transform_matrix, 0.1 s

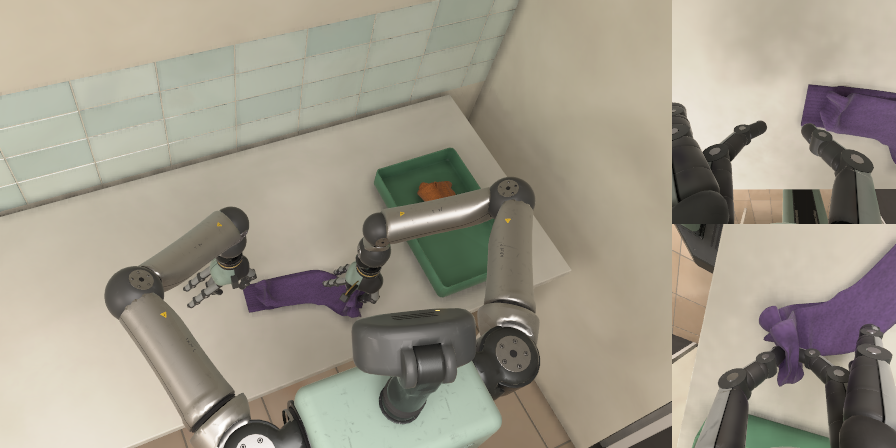R 445 -181 866, -1 1 -100, 84 54 0, 1, tips 0 -7 144, 23 88 141, 0 12 145, -23 85 142. L 564 123 892, 1 0 -100, -5 -100 0, 40, tips 0 30 145, 23 -102 129, 0 -28 146, -23 -103 129. Base. Camera -151 322 2364, 46 -30 -84, -39 -92 11
right matrix: -0.539 0.842 -0.005 0.445 0.842 0.539 0.006 -0.181 0.008 -0.001 -1.000 0.866; gripper: 0.001; thumb: 0.000 -0.007 0.144; index: 0.023 0.088 0.141; middle: 0.000 0.012 0.145; ring: -0.023 0.085 0.142
left matrix: 0.998 -0.054 0.012 0.564 -0.054 -0.999 0.001 0.123 0.012 -0.002 -1.000 0.892; gripper: 0.040; thumb: 0.000 0.030 0.145; index: 0.023 -0.102 0.129; middle: 0.000 -0.028 0.146; ring: -0.023 -0.103 0.129
base: 0.000 0.000 0.000

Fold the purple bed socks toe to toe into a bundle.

right matrix: -0.609 0.793 -0.007 0.476 0.793 0.609 0.005 -0.158 0.008 -0.003 -1.000 0.886; gripper: 0.000; thumb: 0.000 0.020 0.128; index: 0.023 0.090 0.140; middle: 0.000 -0.027 0.120; ring: -0.023 0.082 0.144
left matrix: 0.998 -0.055 0.010 0.564 -0.055 -0.998 0.002 0.167 0.010 -0.002 -1.000 0.900; index: 0.023 -0.102 0.130; middle: 0.000 -0.028 0.147; ring: -0.023 -0.102 0.129
